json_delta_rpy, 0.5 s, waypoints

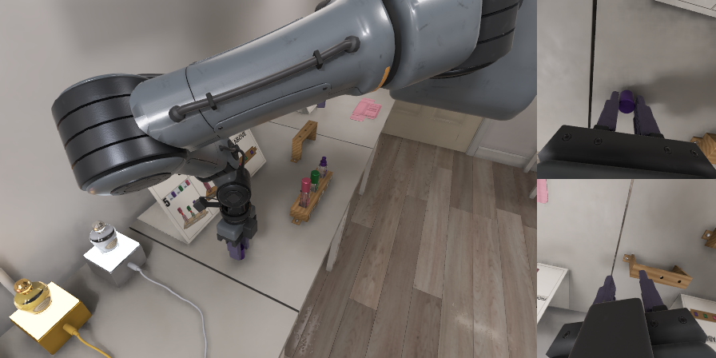R 353 -380 957, 0 0 -100, -43 90 0, 42. L 323 247 828, 0 0 -100, 1 -100 0, 28. Camera 46 624 1440, 35 -68 -64, -89 -46 0

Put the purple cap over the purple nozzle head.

{"right": {"position": {"x": -0.2, "y": 0.1, "z": 0.2}}, "left": {"position": {"x": -0.1, "y": 0.0, "z": 8.4}, "grip": 0.19}}
